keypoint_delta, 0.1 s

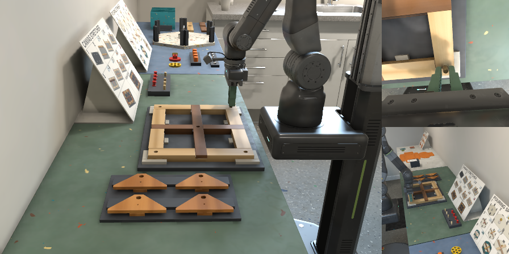R 147 493 1282, 0 100 0, -3 0 100, 15. Base. Camera 1396, 1 42 91, 100 -2 0

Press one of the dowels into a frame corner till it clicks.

R499492499 B500500500
